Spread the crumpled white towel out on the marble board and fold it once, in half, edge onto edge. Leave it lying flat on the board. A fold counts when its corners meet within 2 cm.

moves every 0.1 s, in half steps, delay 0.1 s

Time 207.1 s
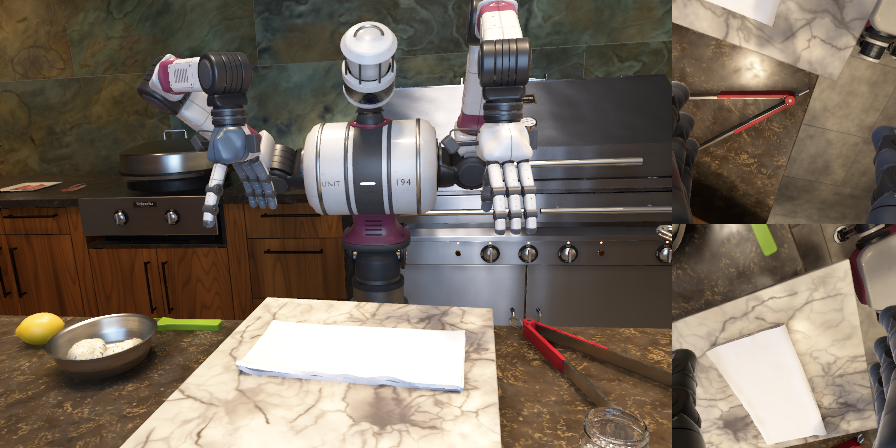C514 R451551484500600500549500587126t500424645i523574647m500574647r477574647e406495549 L562553460500600500498500600126t500576645i523426646m500426647r477426647e578472535

hold
hold
hold
hold
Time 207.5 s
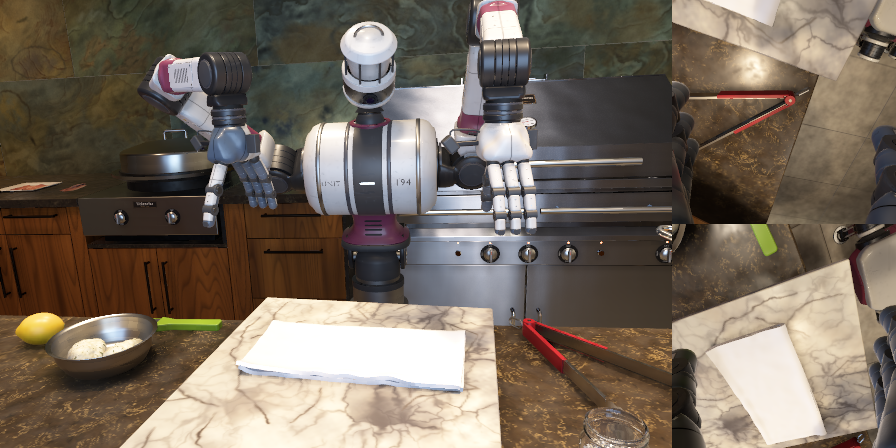C514 R451551484500600500549500587126t500424645i523574647m500574647r477574647e407495549 L562553460500600500498500600126t500576645i523426646m500426647r477426647e578472534

hold
hold
hold
hold
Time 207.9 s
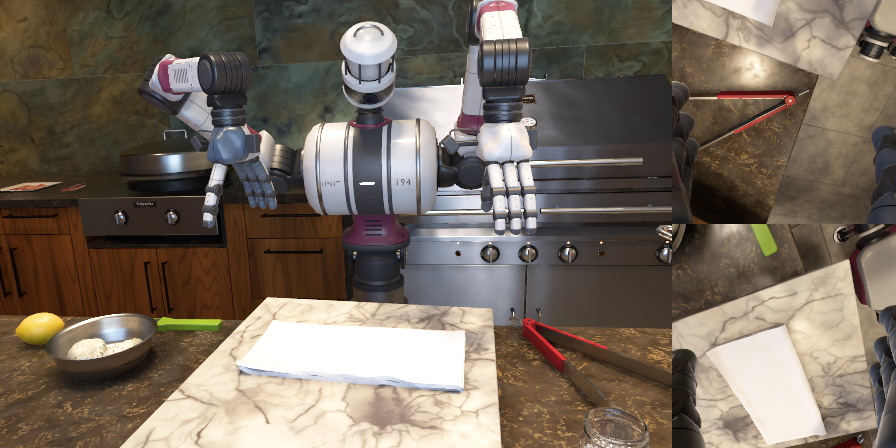C514 R451551484500600500549500587126t500424645i523574647m500574647r477574647e407495549 L562553460500600500498500600126t500576645i523426646m500426647r477426647e578472534

done
